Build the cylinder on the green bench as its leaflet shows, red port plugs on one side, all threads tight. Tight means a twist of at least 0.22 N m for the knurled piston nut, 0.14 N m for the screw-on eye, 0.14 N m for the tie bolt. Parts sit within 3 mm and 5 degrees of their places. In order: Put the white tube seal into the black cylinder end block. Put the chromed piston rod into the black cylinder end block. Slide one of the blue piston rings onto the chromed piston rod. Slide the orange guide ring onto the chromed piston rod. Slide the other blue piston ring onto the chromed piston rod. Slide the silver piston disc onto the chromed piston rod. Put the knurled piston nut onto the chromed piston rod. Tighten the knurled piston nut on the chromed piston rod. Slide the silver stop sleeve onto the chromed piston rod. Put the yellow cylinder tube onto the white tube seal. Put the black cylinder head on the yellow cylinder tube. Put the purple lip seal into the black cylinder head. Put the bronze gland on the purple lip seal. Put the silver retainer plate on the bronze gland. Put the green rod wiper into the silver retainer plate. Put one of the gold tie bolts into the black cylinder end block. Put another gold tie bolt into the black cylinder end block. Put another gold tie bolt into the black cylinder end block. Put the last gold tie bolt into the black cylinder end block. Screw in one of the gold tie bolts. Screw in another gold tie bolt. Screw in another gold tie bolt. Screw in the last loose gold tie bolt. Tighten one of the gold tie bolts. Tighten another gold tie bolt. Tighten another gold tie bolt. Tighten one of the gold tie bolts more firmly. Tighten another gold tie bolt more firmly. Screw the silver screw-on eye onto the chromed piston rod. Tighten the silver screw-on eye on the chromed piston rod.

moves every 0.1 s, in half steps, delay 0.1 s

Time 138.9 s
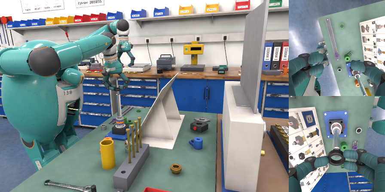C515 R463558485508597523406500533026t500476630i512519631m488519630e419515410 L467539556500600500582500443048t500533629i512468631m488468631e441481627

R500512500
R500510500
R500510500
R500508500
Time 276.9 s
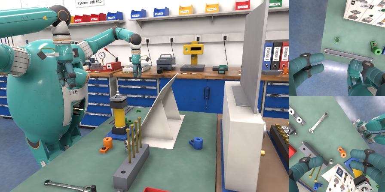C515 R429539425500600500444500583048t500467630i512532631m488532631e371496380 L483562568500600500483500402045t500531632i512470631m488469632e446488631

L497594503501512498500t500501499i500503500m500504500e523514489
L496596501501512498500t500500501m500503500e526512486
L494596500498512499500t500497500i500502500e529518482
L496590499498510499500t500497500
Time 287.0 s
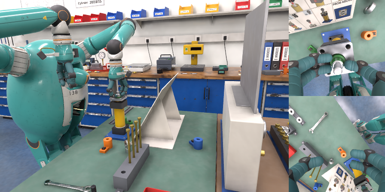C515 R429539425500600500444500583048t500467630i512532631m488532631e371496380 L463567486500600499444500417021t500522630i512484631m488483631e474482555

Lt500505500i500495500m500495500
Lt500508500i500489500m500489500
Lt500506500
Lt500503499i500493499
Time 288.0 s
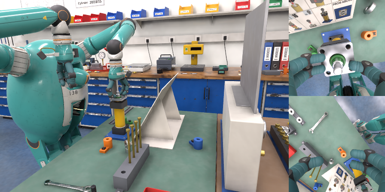C515 R429539425500600500444500583048t500467630i512532631m488532631e371496380 L463567486500600500444500417041t500530629i512472630m488472630e474482555

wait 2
Rt500498502i500502502m500502502
Rt500490509i500511509m500511509
Rt500476516i500526516m500526516
Rt500468514i500531514m500531514
Rt500472507i500526507m500526507
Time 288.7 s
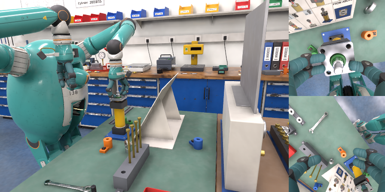C515 R429539425500600500444500583070t500457639i512543640m488543640e371496380 L463567486500600499444500417041t500530629i512472630m488472630e474482555

Rt500482501
Rt500490499i500510499m500510499
hold
hold
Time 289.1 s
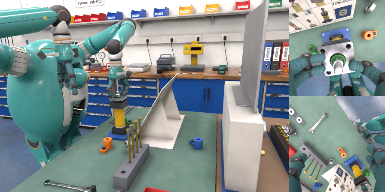C515 R429539425500600500444500583126t500427646i512570647m488570647e371496380 L463567486500600499444500417041t500530629i512472630m488472630e474482555

R518504502500518500500t500511500i500490500m500490500 L500488500
R537508502500538500500t500512500i500487500m500488500 L503472499
R552512503500552500500t500511500i500488500m500489500 L504460499
R560514504500560500500t500508499i500489499m500489499 L501450503
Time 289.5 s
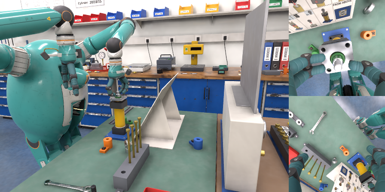C515 R433540425500600500456500590114t500434646i512565647m488565647e375497381 L463564486500600499444500417041t500530629i512472630m488472630e474481556

R562516504500564500500t500506500i500488500m500489500 L499430502e483466513
R562516504500566500500t500506500i500488500m500488500 L502416507e481462519
R560514504499566497500t500506500i500487500m500488500 L505416529e483464538
R561516506498566499500t500507499i500488500m500488500 L513430555e488472561
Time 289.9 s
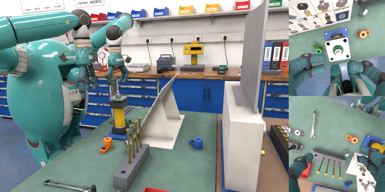C515 R445543426499600500497500600095t500442646i512553646m488554647e387499383 L464552487501600499444500417041t500530629i512472630m488472630e471474560

R563514507500566500500t500507499i500488500m500488500 L515454579e491484583
R563514507501566498500t500508500i500488500m500488500 L518484597e493498595
R562512504499566497500t500509500i500488500m500488500 L520500602e492508599
R560512504498566499500t500510500i500488500m500488500 L520502602e485512599
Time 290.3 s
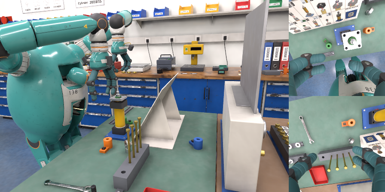C515 R460547427499600500551500586071t500451645i512538647m488539647e398500387 L467539503501600499444499417041t500530629i512472630m488472630e468470578

R561512506500566500500t500509500i500488500m500488500 L518500601e479516600
R561514506501566498500t500512500i500488500m500488500 L518500603e470518600
R562516504499566497500t500512500i500495500m500495500 L520504604e465522598
R562514504498566499500t500512500i500495500m500495500 L520504602e459524590
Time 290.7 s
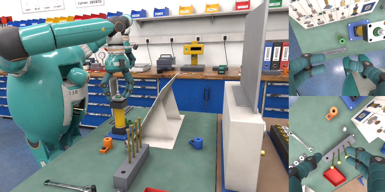C515 R474550428499600500587500550045t500462646i512524647m488525647e409501393 L471539526500600499444499417041t500530629i512472630m488472630e464474601

R559518505500564500500t500512500m500497500 L520502598
R552522507501556498500t500503499i500497499m500496499 L519500587502500501500
R532538505500542500500t500512496i500489497m500488497 L515504568
R515538501499526497500t500502500i500499500m500499500 L509500547
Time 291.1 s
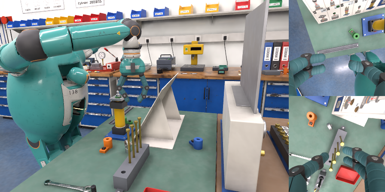C515 R487554429499600501600501504027t500476645i512519646m488520647e419503401 L476540548500600499444499417041t500530629i512472630m488472630e454479619

R503524497t500511497i500494498m500494498 L502498524
R499508497500502500500t500498502i500505501m500505501
R500500500t500499501i500504501 L500500500
Rt500497502
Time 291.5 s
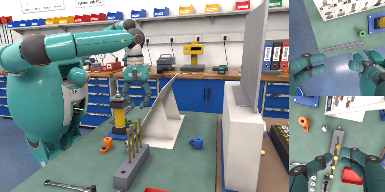C515 R489559429500600500600500492014t500483643i512514645m488515645e420506402 L476540554500600500444500417041t500530629i512472630m488472630e451482624

Rm500502501
hold
R500508500
R500526500
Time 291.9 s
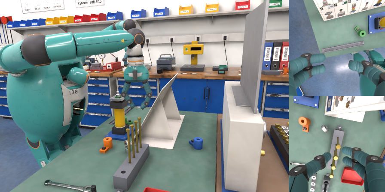C515 R489559429500600500600500492022t500480645i512518646m488519647e420506402 L477540554500600500444500417041t500530629i512472630m488472630e451482624

R501538503
R501540503e499512496
R499534502501500498500
R500524500
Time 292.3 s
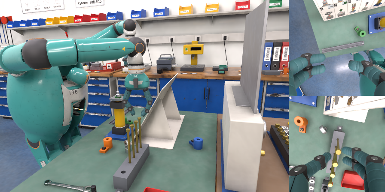C515 R489567430499600500600501492022t500480645i512518646m488519647e420509402 L477540554500600500444500417041t500530629i512472630m488472630e451482624

R500516500
R499516502
R499512502
hold
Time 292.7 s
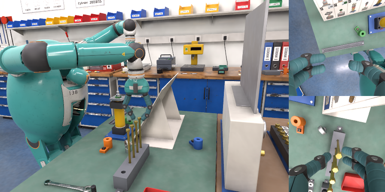C515 R489571430500600500600500492022t500480645i512518646m488519647e420511401 L477540554500600500444500417041t500530629i512472630m488472630e451482624

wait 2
Rt500504500i500496500m500495500
hold
Rt500504500i500496500m500495500
Rt500504500i500496500m500495500
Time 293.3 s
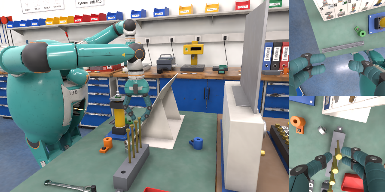C515 R489571430500600500600500492017t500483645i512516646m488516647e420511401 L477540554500600500444500417041t500530629i512472630m488472630e451482624

Rt500504500i500496500m500495500
Rt500504500i500496500m500495500
Rt500504500i500496500m500495500
Rt500499500i500495500m500495500
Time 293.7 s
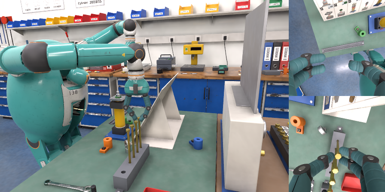C515 R489571430500600500600500492008t500487645i512512646m488511647e420511401 L477540554500600500444500417041t500530629i512472630m488472630e451482624

Rt500499500i500495500m500500499
Ri500495500m500500499
Rt500502499i500500499m500498499
Rt500506498i500498499m500494499
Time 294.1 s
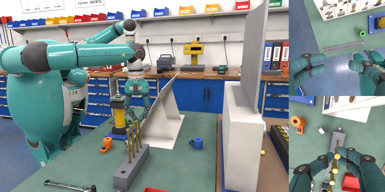C515 R489571430500600500600500492006t500486646i512508647m488509646e420511401 L477540554500600500444500417041t500530629i512472630m488472630e451482624

Rt500510496i500496497m500491497
Rt500508497m500493498
hold
hold
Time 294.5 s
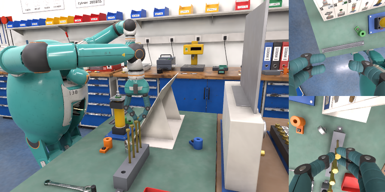C515 R489572430500600500600500492002t500488645i512507646m488508647e420511401 L477540554500600500444500417041t500530629i512472630m488472630e451482624

R500492500i500497499
R500486500
R500480500
R499476502
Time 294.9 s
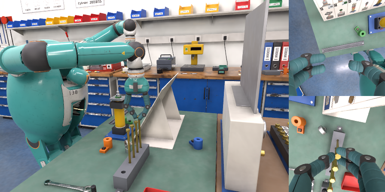C515 R489570430500600500600500492002t500488645i512507646m488508647e420511401 L477540554500600500444500417041t500530629i512472630m488472630e451482624

R499468502t500507497m500493497
R500462500t500508497i500496499m500492497
R499460502t500509496i500495498m500491496
R498458506499500502500t500510496
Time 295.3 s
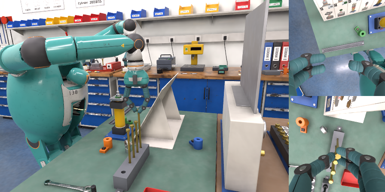C515 R489562430500600500600500492002t500489645i512507646m488507647e420508401 L477540554500600500444500417041t500530629i512472630m488472630e451482624

R495454520i500494498m500491496
R489452532
R484448541
R482446547e501466511
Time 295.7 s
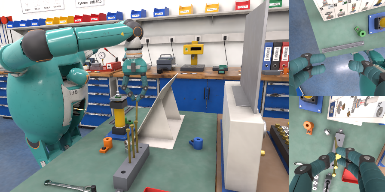C515 R487552435500600500600500492001t500489645i512507646m488507647e420503403 L477540554500600500444500417041t500530629i512472630m488472630e451482624

R486454542e502468513
R492466529
R497480516
hold
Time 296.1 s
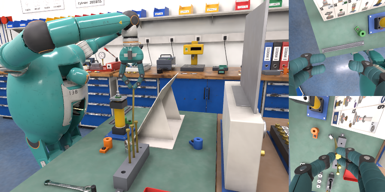C515 R485543443500600500600500492001t500489645i512506646m488507647e421497405 L477540554500600500444500417041t500530629i512472630m488472630e451482624

hold
hold
B496500500
B486500500
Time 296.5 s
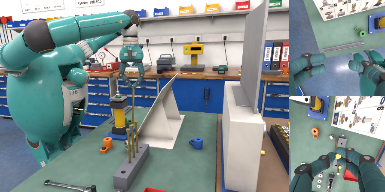C515 R485543443500600500600500492001t500489645i512506646m488507647e421497406 L477540554500600500444500417041t500530629i512472630m488472630e451482624

B477500500
B477500500
B487500500
hold
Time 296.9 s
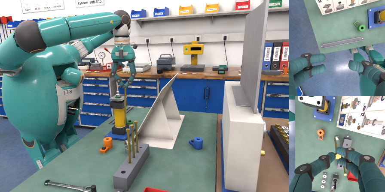C515 R475542447500600500600500492001t500489645i512506646m488507647e414497408 L467539557501600500444500417041t500530629i512472630m488472630e444482627

hold
hold
hold
hold
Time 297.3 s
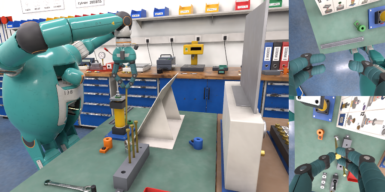C515 R477543446499600500600501492001t500489645i512506646m488507647e413497408 L469540557500600500444500417041t500530629i512472630m488472630e443482627

hold
hold
hold
hold
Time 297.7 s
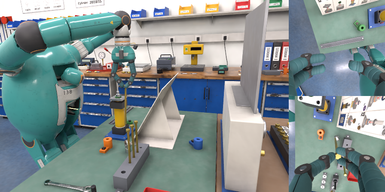C515 R477543446499600500600501492001t500489645i512506646m488507647e413497409 L469540557500600500444500417041t500530629i512472630m488472630e443482627

R494482523500516500500
R493464546498532499500
R491450563499542497500
R490444573499550497500
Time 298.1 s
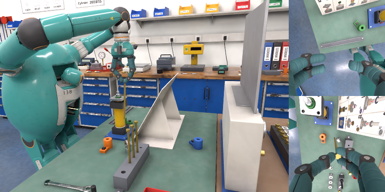C515 R476538453500600499597500477001t500489645i512507646m488507647e414494411 L469540557500600500444500417041t500530629i512472630m488472630e443482627

R487440576498554499500
R486442578498556499500
R487446580499556497500
R489452583499556497500e513454561
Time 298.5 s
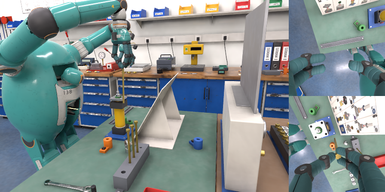C515 R473525469501600498580498439001t500489645i512507646m488507647e418486421 L469540557500600500444500417041t500530629i512472630m488472630e443482627

R489468583499554497500
R488484578499550497500
R491502558499538497500
R495512539501526498500
